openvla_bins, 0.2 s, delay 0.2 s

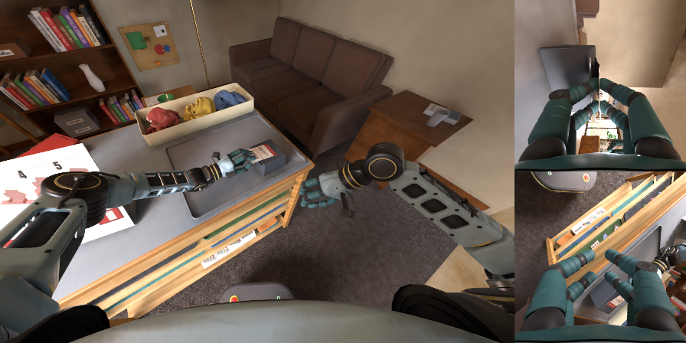R 152 81 518, -50 46 73, -86 -26 -43, 12, tips 18 -14 131, 19 14 131, -19 14 131, -19 -14 131. L -27 -59 680, 86 -40 32, 1 -61 -79, 0, tips 18 4 130, 19 -7 131, -19 -6 130, -19 5 130. Base. Head -3 53. Camera 1418, 0 -60 -80

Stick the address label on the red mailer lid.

128 128 128 128 128 128 26 128 128 128 128 128 128 128 128 128 128 128 128 126 128 125 128 128 128 0 128 128 128 128 128 128 128 128 128 128 128 128 128 128 128 128 128
